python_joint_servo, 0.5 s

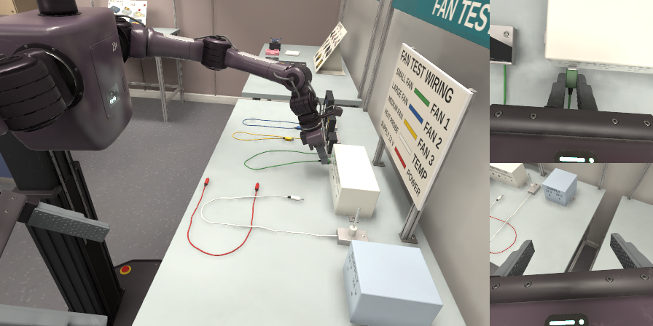R joints 101 142 -67 120 -70 36 -117, 282 -519 341, 78 22 -59, 33 -94 8, 110. L joints 78 21 -85 54 -58 -18 105, 711 136 57, 43 -8 -90, -18 -98 0, 15. Torso joints 745. Base. Camera 418 -706 587, 3 84 -55, 100 -2 2
right.servo_j([1.757, 2.476, -1.176, 2.096, -1.229, 0.637, -2.040])
right.gripper.move(0.110)
left.servo_j([1.356, 0.374, -1.484, 0.943, -1.016, -0.309, 1.834])
left.gripper.move(0.015)
torso.move(0.745)
base.move(0.000, 0.000, 0.000)

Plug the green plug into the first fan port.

right.servo_j([1.755, 2.464, -1.181, 2.093, -1.225, 0.628, -2.034])
left.servo_j([1.364, 0.303, -1.491, 0.809, -0.992, -0.273, 1.781])
left.gripper.move(0.000)
base.move(0.000, 0.000, 0.001)
